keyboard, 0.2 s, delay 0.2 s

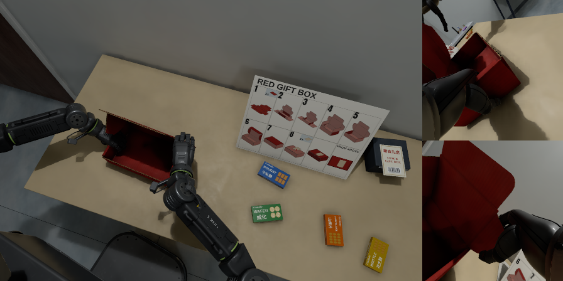R -96 853 337, 0 86 52, 0 -52 86, 51, tips 13 8 104, 17 72 105, 4 71 105, -10 71 102, -23 73 92. L -359 1014 400, 0 100 1, -93 0 36, 4, tips 14 -32 103, 19 -48 103, 4 -49 103, -11 -49 102, -23 -50 92. Base. Camera 1027, 0 92 39, 100 0 0

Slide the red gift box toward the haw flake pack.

R> a10 w11 i2 x1 L> x4
